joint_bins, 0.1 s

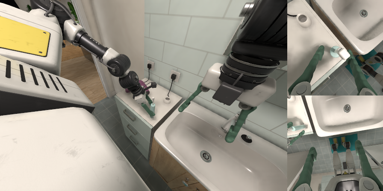R joints 156 -2 -90 97 -84 35 -168, 432 40 324, 0 0 -100, 0 -100 0, 124. L joints -21 123 26 131 -26 -9 100, 503 293 93, 33 -37 -87, -74 -67 0, 70. Torso joints 405. Camera 192 58 579, 51 51 -69, 70 -71 0

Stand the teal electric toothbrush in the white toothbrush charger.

128 128 128 128 128 128 128 255 127 130 129 127 129 128 129 102 128
